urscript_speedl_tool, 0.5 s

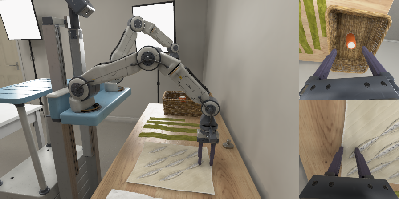R 227 476 687, 0 100 0, -98 0 19, 34. L 197 270 1329, 16 99 1, -5 -1 100, 76. Camera 1374, 0 28 96, 100 1 0

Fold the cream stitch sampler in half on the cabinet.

speedl(in_tool([-0.001, 0.001, 0.014, 0.00, 0.00, 0.00]), a=5) # right
rq_move(157) # right
speedl(in_tool([0.000, 0.000, 0.000, 0.00, 0.00, 0.00]), a=5) # left
rq_move(12) # left
